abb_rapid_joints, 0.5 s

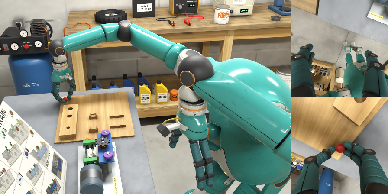R joints 123 89 -106 70 111 -82 -17, 550 -509 26, 0 0 -100, 94 34 0, 20, tips 0 -19 146, 12 19 146, -12 18 147. L joints 136 89 -69 111 -56 111 -30, 394 266 229, 0 0 -100, 0 -100 0, 126, tips 0 75 145, 12 -74 147, -12 -74 147. Torso joints 383. Base. Camera 716 741 742, -35 -79 -51, -91 41 -1
T_ROB_R: MoveAbsJ [123.4,88.9,-105.9,70.3,110.7,-81.9,-16.7], vmax, fine, tool0;
T_ROB_R: g_MoveTo 19.7;
T_ROB_R: Set_thumb [0.0,-18.7,145.6];
T_ROB_R: Set_index [11.5,18.5,146.5];
T_ROB_R: Set_middle [-11.5,17.6,146.9];
T_ROB_L: MoveAbsJ [136.4,89.4,-69.4,111.5,-56.5,111.1,-30.0], vmax, fine, tool0;
T_ROB_L: g_MoveTo 126.1;
T_ROB_L: Set_thumb [0.0,75.1,145.4];
T_ROB_L: Set_index [11.5,-74.1,146.5];
T_ROB_L: Set_middle [-11.5,-74.1,146.5];
Set_torso [383.2];
Set_base [0.0,0.0,0.0];

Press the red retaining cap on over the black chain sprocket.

T_ROB_R: g_MoveTo 0.3;
T_ROB_R: Set_thumb [0.0,-9.7,143.2];
T_ROB_R: Set_index [11.5,12.1,145.5];
T_ROB_R: Set_middle [-11.5,9.5,145.1];
